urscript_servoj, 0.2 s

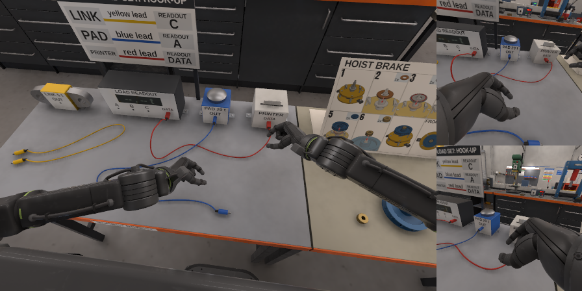R joints 36 54 -62 117 24 -33 84, 500 -99 987, 12 62 -77, 99 1 17, 12, tips 13 22 104, 13 56 105, 5 36 62, -9 34 55, -18 32 50. L joints 22 57 -64 138 10 -59 118, 372 84 960, 7 -68 -73, -92 -32 21, 11, tips 13 -22 105, 13 -56 106, 6 -37 62, -8 -34 55, -18 -34 49. Torso joints 828. Base. Head 7 56. Camera 124 8 1487, 56 7 -83, 12 -99 0
servoj([0.6316, 0.9485, -1.0866, 2.0354, 0.4177, -0.5804, 1.4629]) # right
rq_move(218) # right
set_thumb([0.013, 0.022, 0.104]) # right
set_index([0.013, 0.056, 0.105]) # right
set_middle([0.005, 0.036, 0.062]) # right
set_ring([-0.009, 0.034, 0.055]) # right
set_little([-0.018, 0.032, 0.050]) # right
servoj([0.3871, 0.9877, -1.1129, 2.4031, 0.1696, -1.0353, 2.0615]) # left
rq_move(219) # left
set_thumb([0.013, -0.022, 0.105]) # left
set_index([0.013, -0.056, 0.106]) # left
set_middle([0.006, -0.037, 0.062]) # left
set_ring([-0.008, -0.034, 0.055]) # left
set_little([-0.018, -0.034, 0.049]) # left
set_torso([0.828])
set_base([0.000, 0.000, 0.0000])
set_head([0.1193, 0.9700])

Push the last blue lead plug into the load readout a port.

servoj([0.6321, 0.9484, -1.0864, 2.0356, 0.4177, -0.5816, 1.4630]) # right
set_middle([0.005, 0.037, 0.062]) # right
servoj([0.2839, 1.0266, -1.1990, 2.4745, -0.0428, -0.9607, 1.9665]) # left
rq_move(220) # left
set_index([0.013, -0.056, 0.105]) # left
